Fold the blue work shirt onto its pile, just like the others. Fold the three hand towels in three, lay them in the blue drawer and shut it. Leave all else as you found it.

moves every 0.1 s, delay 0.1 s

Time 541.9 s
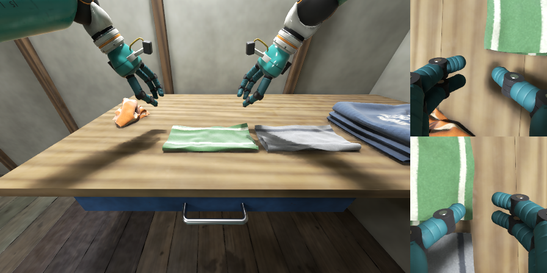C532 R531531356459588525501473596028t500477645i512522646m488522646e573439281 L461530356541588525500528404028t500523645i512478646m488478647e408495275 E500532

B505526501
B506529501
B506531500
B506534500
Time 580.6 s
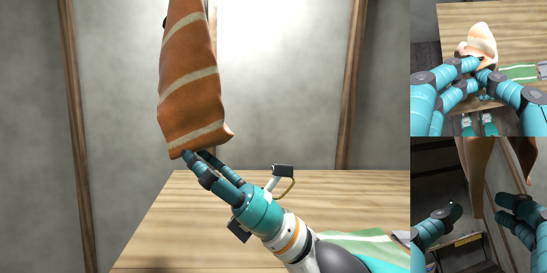C506 R495515306424444534521527594034t500474645i512525646m488525646e598540242 L486414317519584551598490481000t500504643i512493645m488500643e428416260 E500506

R493495503
R498498501
hold
R500500500500501500500
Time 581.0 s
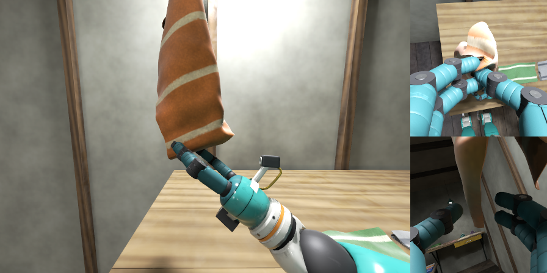C506 R491512308424444534522527594034t500474645i512525646m488525646e596540244 L486414317519584551598490481000t500504643i512493645m488500643e428416260 E500506

hold
hold
Rt500504500i500496500m500496500
Rt500505500m500495500
Ri500496500
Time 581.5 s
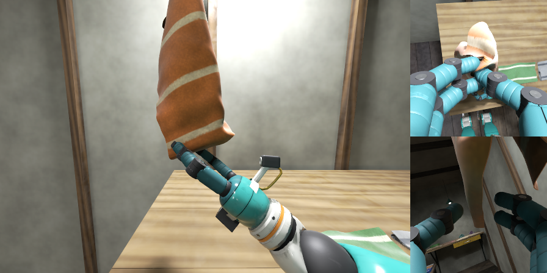C506 R491512308424444534522527594031t500476645i512524646m488524646e595541243 L487414317519584551598490481000t500504643i512493645m488500643e428416260 E500506

Rm500498500
Rt500506498i500495499m500496499
Rt500505500i500496500m500495500
Ri500496500
Rt500502501i500497501m500496501
